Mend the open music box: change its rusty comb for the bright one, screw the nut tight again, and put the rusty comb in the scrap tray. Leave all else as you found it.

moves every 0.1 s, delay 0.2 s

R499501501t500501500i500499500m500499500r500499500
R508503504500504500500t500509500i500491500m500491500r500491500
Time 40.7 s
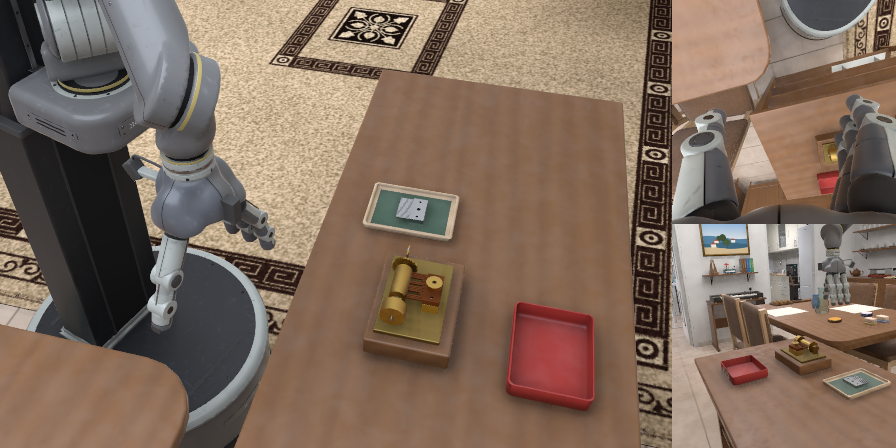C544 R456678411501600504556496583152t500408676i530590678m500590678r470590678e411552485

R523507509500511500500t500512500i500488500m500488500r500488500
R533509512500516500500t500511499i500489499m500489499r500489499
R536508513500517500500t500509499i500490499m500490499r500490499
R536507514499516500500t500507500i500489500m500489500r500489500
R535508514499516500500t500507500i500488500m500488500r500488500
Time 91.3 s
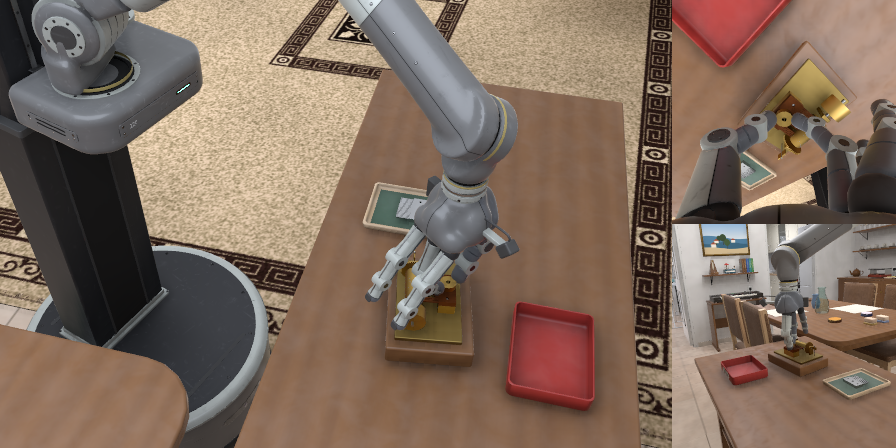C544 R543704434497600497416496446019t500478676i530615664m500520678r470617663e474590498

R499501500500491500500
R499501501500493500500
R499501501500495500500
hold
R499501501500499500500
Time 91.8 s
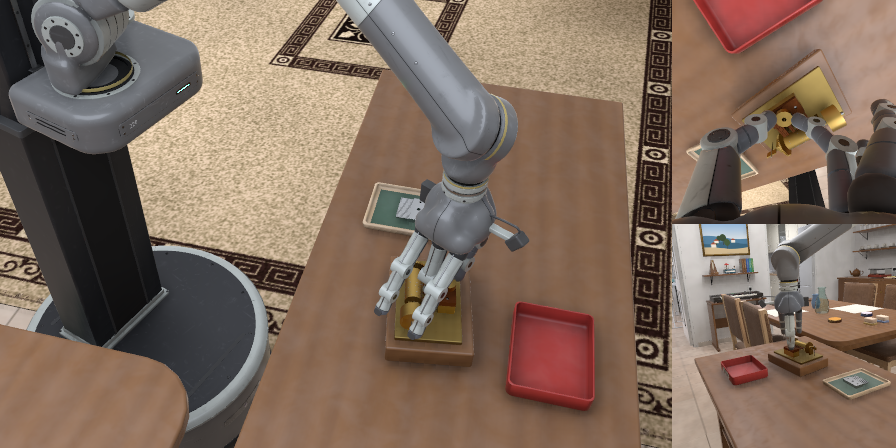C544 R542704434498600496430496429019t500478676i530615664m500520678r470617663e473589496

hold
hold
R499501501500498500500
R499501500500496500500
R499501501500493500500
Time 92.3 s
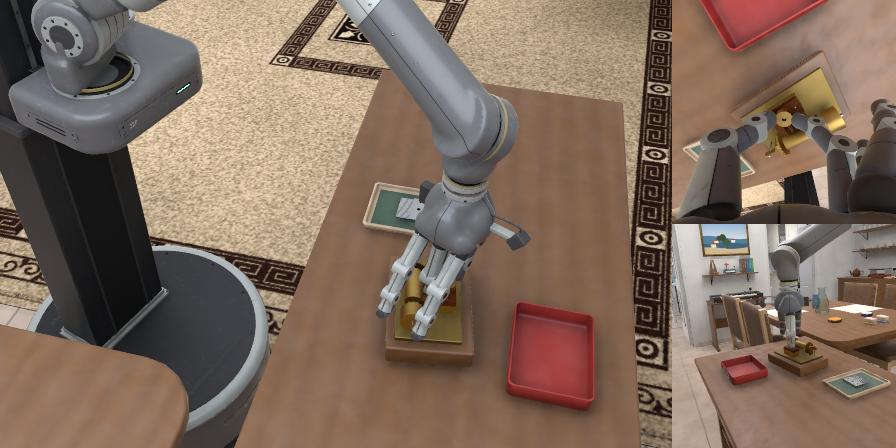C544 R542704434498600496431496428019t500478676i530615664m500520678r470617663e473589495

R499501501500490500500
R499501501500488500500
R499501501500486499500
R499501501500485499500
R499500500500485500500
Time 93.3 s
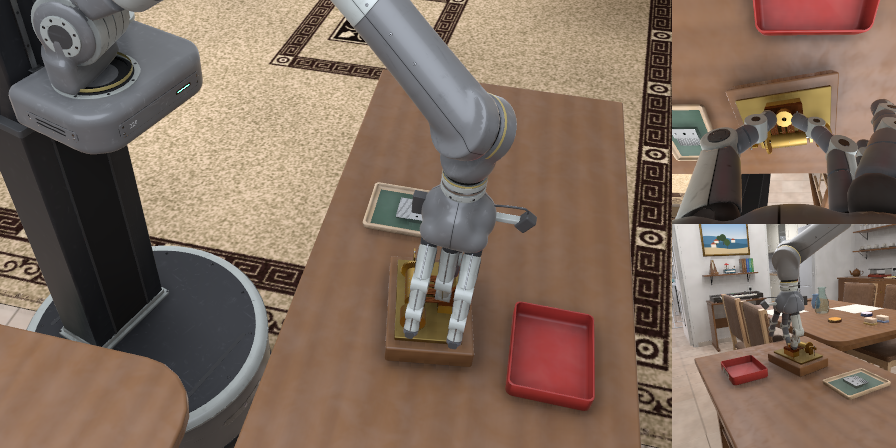C544 R542704435500600495472496404019t500478676i530615664m500520678r470617663e471588492

R499500501500485500500
R499500501500485500500
R499500501500485500500
R499501501500486500500
R499501501500486500500
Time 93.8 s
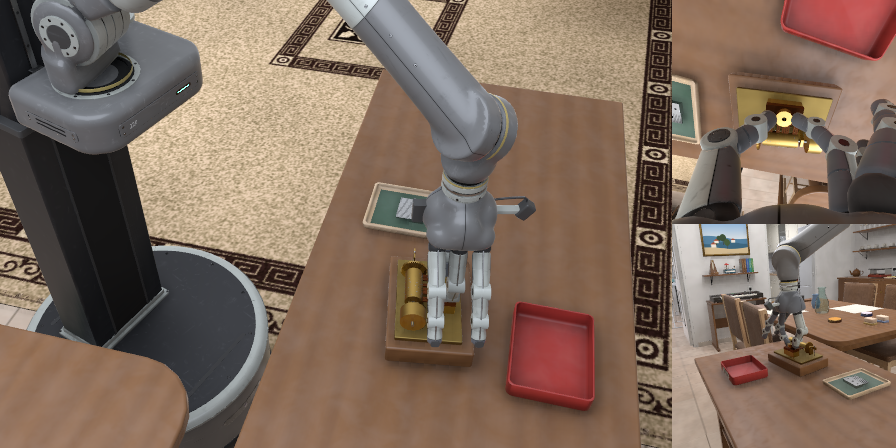C544 R541704435501600496498496400019t500478676i530615664m500520678r470617663e469587490

R499501501500485500500
R498501501500485499500
R499501501500485499500
R499501501500485500500
R499501501500485500500
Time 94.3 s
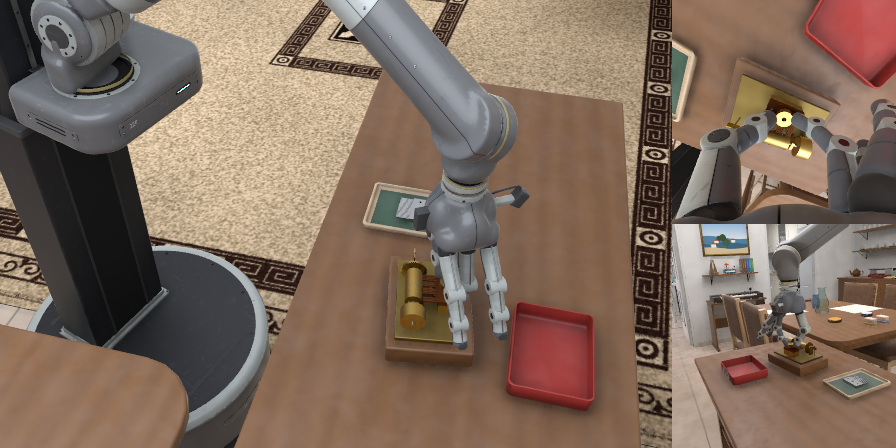C544 R540704434503600496529496404019t500478676i530615664m500520678r470617663e468586487

R499501501500486500500
R499501501500488500500
R499501501500490500500
R499501501500492500500
R499501501500495500500
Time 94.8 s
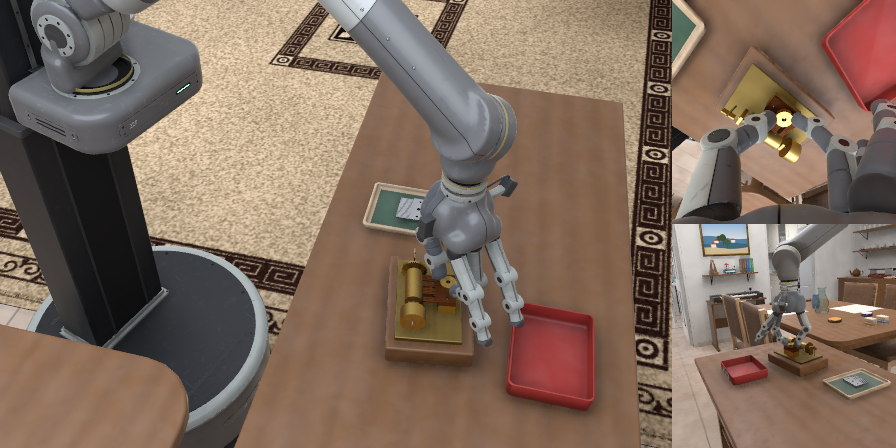C544 R540704434504600497553496415019t500478676i530615664m500520678r470617663e466586485

R499501501500497500500
hold
hold
R499501501500498500500
R499501501500496500500
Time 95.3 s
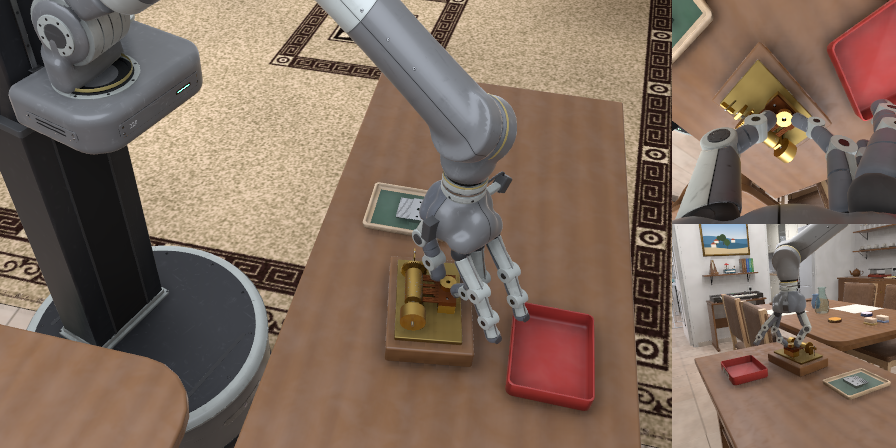C544 R540704434504600498559496420019t500478676i530615664m500520678r470617663e466586484

R499501501500493500500
R499500501500490500500
R499500501500487500500
R499500502499485500500
R499500501499485500500
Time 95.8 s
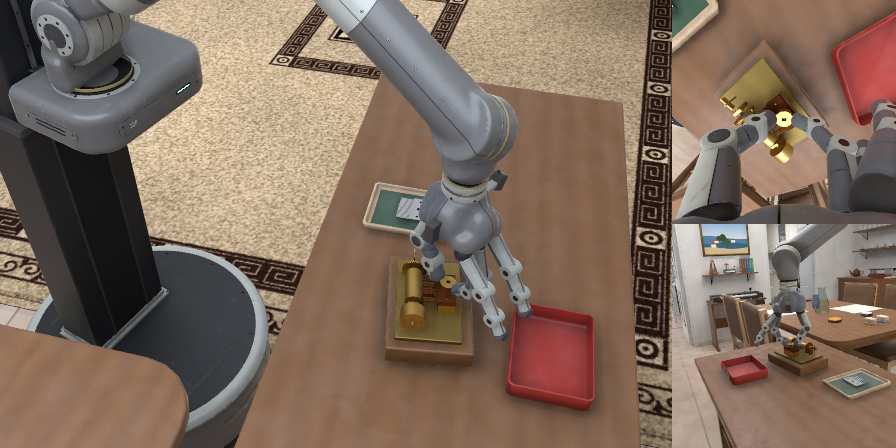C544 R540704434504600498567496426019t500478676i530615664m500520678r470617663e466586483

R499500501500485500500
R499500502500485500500
R499500502500484500500
R499500502500484500500
R499501501500485500500
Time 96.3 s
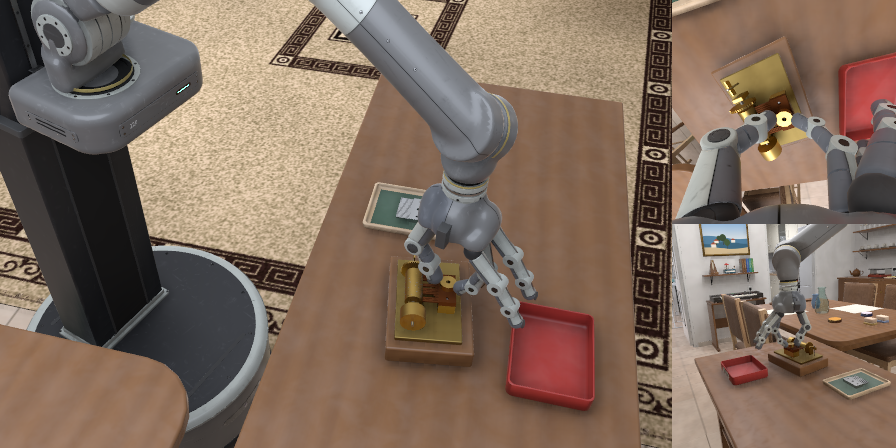C544 R539704433504600499586496449019t500478676i530615664m500520678r470617663e465585482

R499501501500485500500
R499501501500485500500
R499501501500485500500
R499501501500485500500
R499500502500484500500
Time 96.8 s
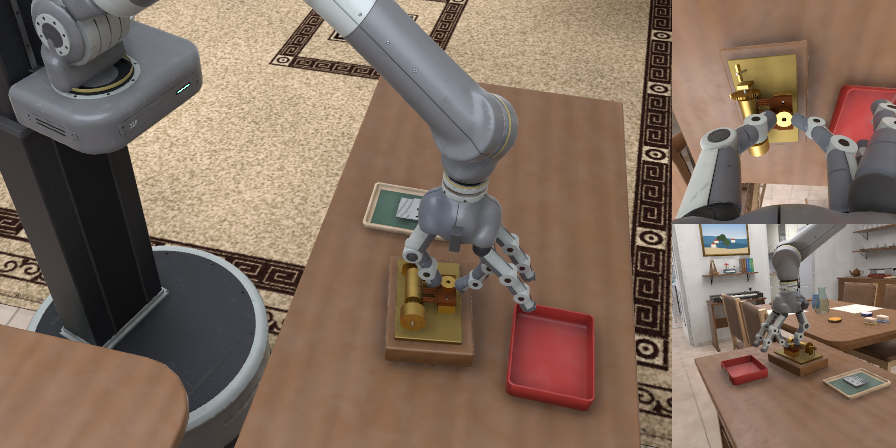C544 R539704433504600500597496477019t500478676i530615664m500520678r470617663e463586479

R499500502500484500500
R499500501500485499500
R499500501500485500500
R499500502500485500500
R499500502500485500500
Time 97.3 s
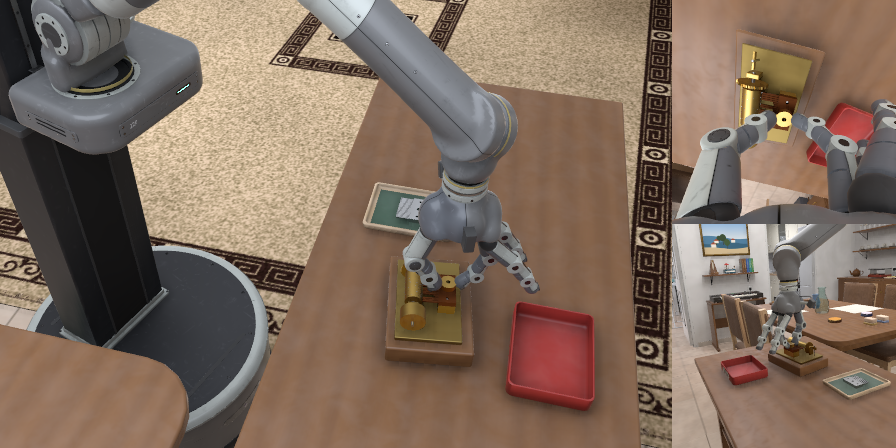C544 R539704432504600501600496507018t500478676i530615664m500520678r470617663e462585477

R498500502500485500500
R498500502500485500500
R498500502500484500500
R498501501500485500500
R499501501500487500500
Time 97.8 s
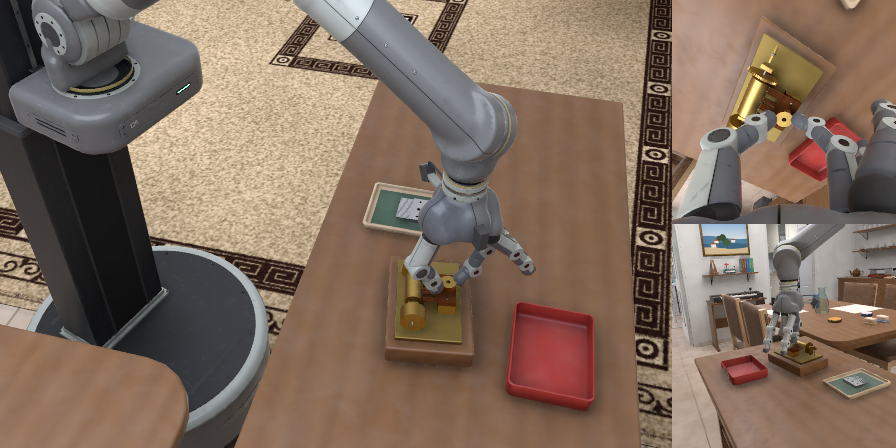C544 R539704432503600503593496536018t500478676i530615664m500520678r470617663e461585475

R499501501500489500500
R499501502500492500500
R499501502500495500500
R499501502500497500500
hold
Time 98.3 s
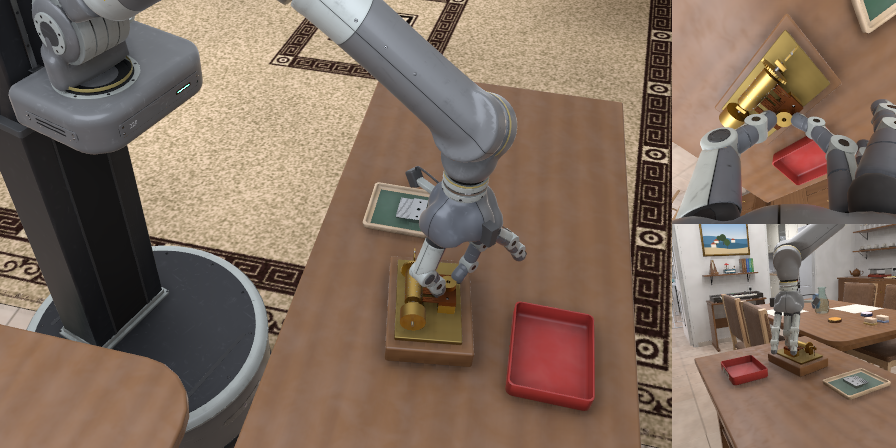C544 R540704431502600503582496557018t500478676i530615664m500520678r470617663e460586473

hold
R498501502500498500500
R498501501500496500500
R499501501500493500500
R499501502500491500500
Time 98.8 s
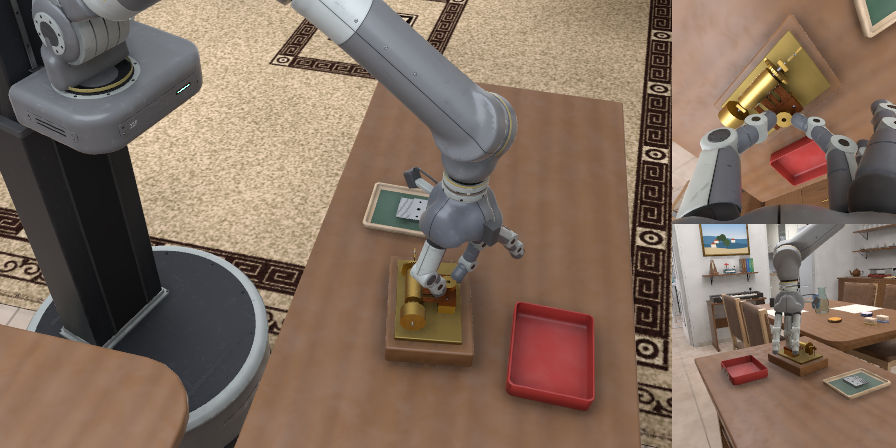C544 R540704431502600503580496560018t500478676i530615664m500520678r470617663e460586473

R499501501500488500500
R498501501500486500500
R498501501500485499500
R498501501500485500500
R498501501500486500500
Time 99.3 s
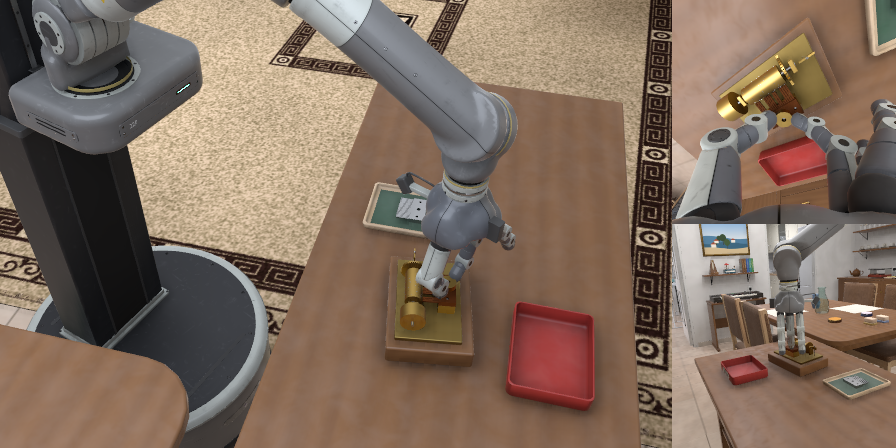C544 R540704431501600504567496575018t500478676i530615664m500520678r470617663e459586472

R499501502500486500500
R499500502500486500500
R499501502500486500500
R499501502500485500500
R499500501500485500500
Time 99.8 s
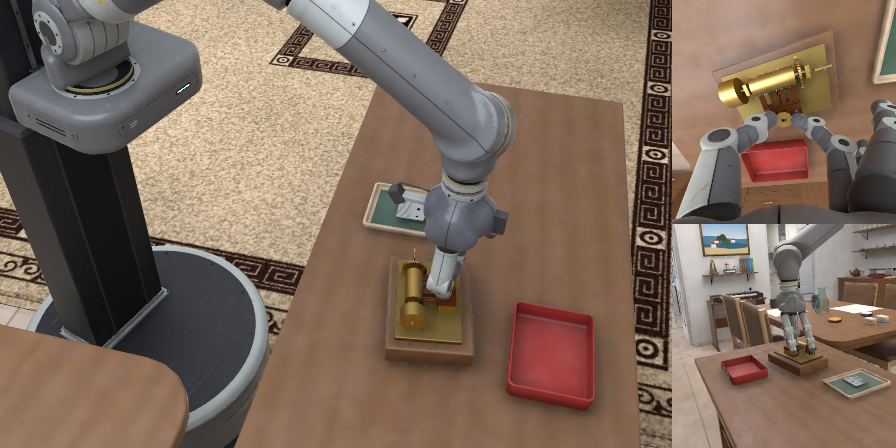C544 R540704431500600504541496591018t500478676i530615664m500520678r470617663e458586470

R499500502500486500500
R499500502500486500500
R499500501500485500500
R499500501500485500500
R499501501500486500500
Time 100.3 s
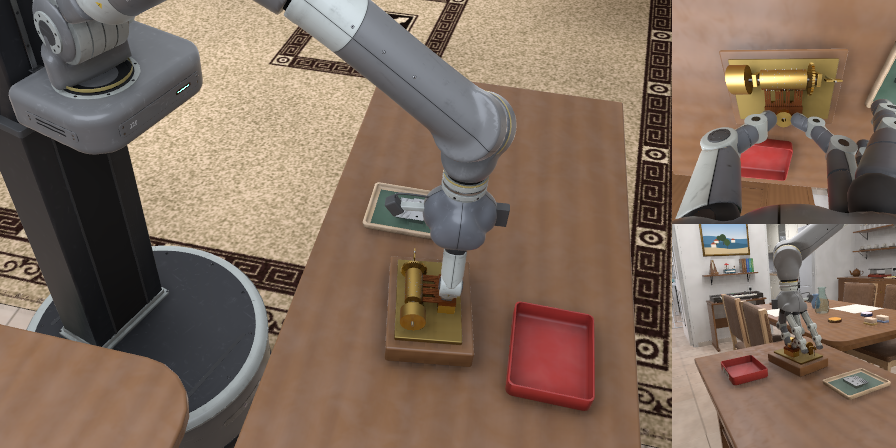C544 R541704431499600504513496599018t500478676i530615664m500520678r470617663e457587468

R499501501500486500500
R498500502500485500500
R498501502500485500500
R499501502500486500500
R499501502501486500500
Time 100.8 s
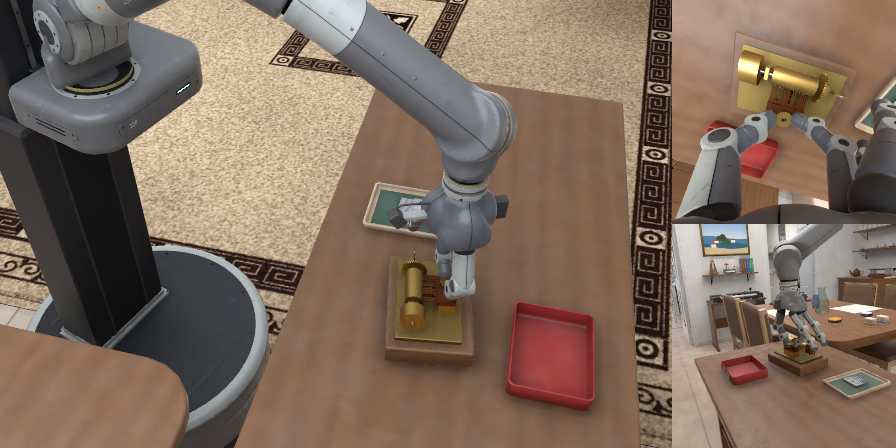C544 R541704431498600503487496599018t500478676i530615664m500519678r470617663e456587466

R499501502501485500500
R499501502500486500500
R499501502500488500500
R499501501500490500500
R499500501500492499500
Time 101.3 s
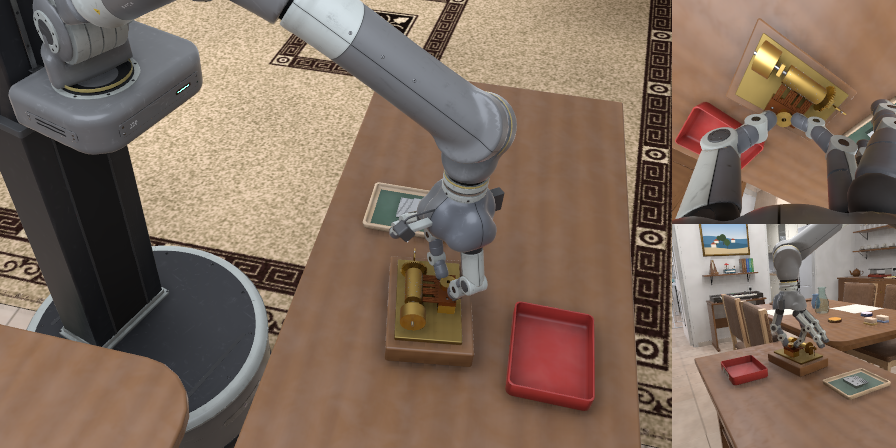C544 R542704431497600503460496592018t500478676i530615664m500519678r470617663e455588465

R499500502500495499500
R499500502500497500500
hold
hold
hold
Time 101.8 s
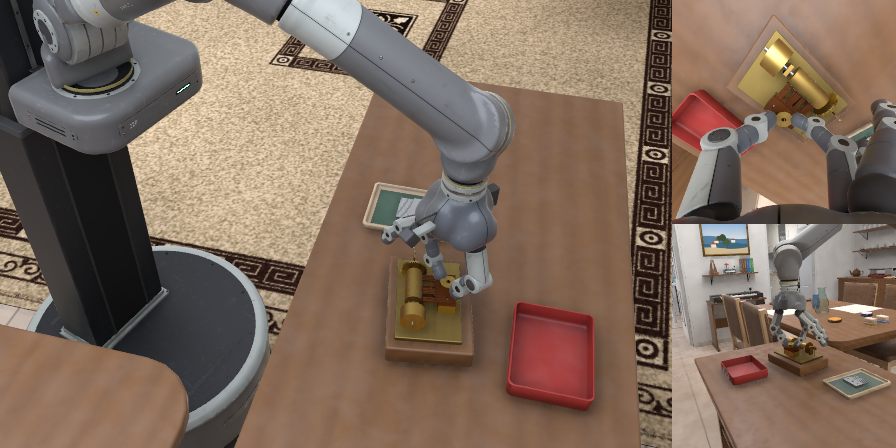C544 R542704431497600503448496585018t500478676i530615664m500519678r470617663e454588464

R499499502
hold
R499498502
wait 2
Rt500508497i500505496m500487495r500505496
Rt500503499i500502499m500496499r500502499
R499498501t500499500i500499500m500501500r500499501
